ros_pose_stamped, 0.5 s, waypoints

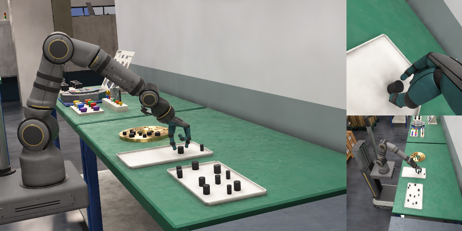R 509 -42 31, 0 0 -100, 100 5 0, 19, tips 12 18 105, 12 61 105, 5 37 62. Base. Camera -62 -1412 441, 37 91 -20, 92 -38 -5
pose: {position: {x: 0.5089, y: -0.0420, z: 0.0308}, orientation: {x: 0.690, y: 0.724, z: 0.002, w: 0.000}}
gripper: {position: 0.0187}
thumb: {thumb_x: 0.0123, thumb_y: 0.0176, thumb_z: 0.1046}
index: {index_x: 0.0125, index_y: 0.0612, index_z: 0.1054}
middle: {middle_x: 0.0051, middle_y: 0.0367, middle_z: 0.0621}
base: {forward: 0.0000, left: 0.0000, turn_left: 0.000}

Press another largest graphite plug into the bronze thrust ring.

pose: {position: {x: 0.5093, y: -0.0416, z: 0.0305}, orientation: {x: 0.690, y: 0.724, z: 0.002, w: 0.001}}
gripper: {position: 0.0091}
thumb: {thumb_x: 0.0123, thumb_y: 0.0249, thumb_z: 0.1046}
index: {index_x: 0.0125, index_y: 0.0535, index_z: 0.1055}
middle: {middle_x: 0.0048, middle_y: 0.0370, middle_z: 0.0615}
